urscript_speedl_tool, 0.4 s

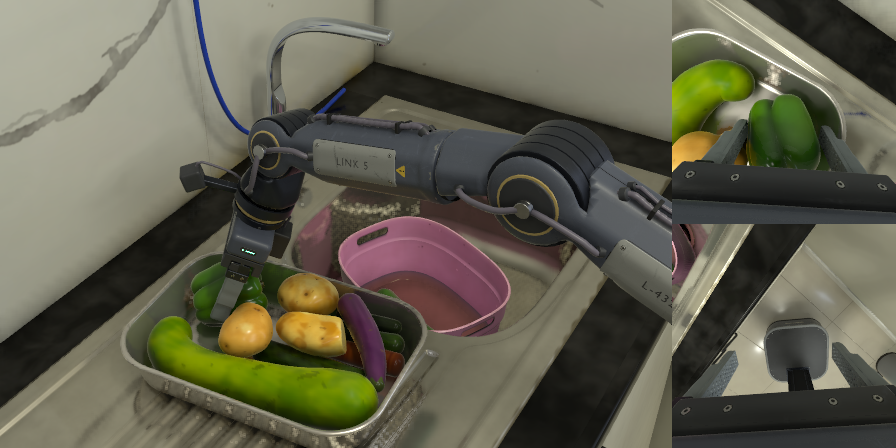R 501 616 918, 0 100 0, 98 0 21, 110. L -147 750 897, -38 92 2, 5 0 100, 83. Camera 1652, -1 59 81, 100 2 0

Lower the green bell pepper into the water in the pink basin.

speedl(in_tool([0.000, 0.000, 0.000, 0.00, 0.00, 0.00]), a=5) # right
rq_move(0) # right
speedl(in_tool([0.000, -0.001, 0.019, 0.00, 0.00, 0.00]), a=5) # left
rq_move(62) # left
